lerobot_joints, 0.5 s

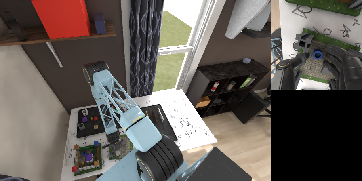R joints 1 74 8 131 18 -25 3, 401 50 37, -1 0 -100, 95 -31 -1, 51, tips 0 -35 176, 30 33 178, 0 39 179, -30 33 178. Torso joints 719. Base. Camera 4 154 1161, 55 -43 -72, -62 -79 0
{"j1.pos": 1.5, "j2.pos": 73.6, "j3.pos": 7.9, "j4.pos": 130.6, "j5.pos": 17.6, "j6.pos": -24.7, "j7.pos": 2.7, "grip.pos": 34, "thumb_x.pos": 0.0, "thumb_y.pos": -35.4, "thumb_z.pos": 176.0, "index_x.pos": 30.3, "index_y.pos": 33.1, "index_z.pos": 177.8, "middle_x.pos": 0.0, "middle_y.pos": 39.2, "middle_z.pos": 178.6, "ring_x.pos": -30.3, "ring_y.pos": 33.3, "ring_z.pos": 178.1, "t1.pos": 718.6, "forward.pos": 0.0, "left.pos": 0.0, "turn_left.pos": 0.0}

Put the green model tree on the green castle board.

{"j1.pos": 1.4, "j2.pos": 72.0, "j3.pos": 7.9, "j4.pos": 131.7, "j5.pos": 17.8, "j6.pos": -24.3, "j7.pos": 2.8, "grip.pos": 33, "thumb_x.pos": 0.0, "thumb_y.pos": -37.9, "thumb_z.pos": 175.6, "index_x.pos": 30.3, "index_y.pos": 35.7, "index_z.pos": 177.9, "middle_x.pos": 0.0, "middle_y.pos": 35.8, "middle_z.pos": 177.7, "ring_x.pos": -30.3, "ring_y.pos": 34.6, "ring_z.pos": 178.1, "t1.pos": 718.7, "forward.pos": 0.2, "left.pos": 0.0, "turn_left.pos": 0.0}
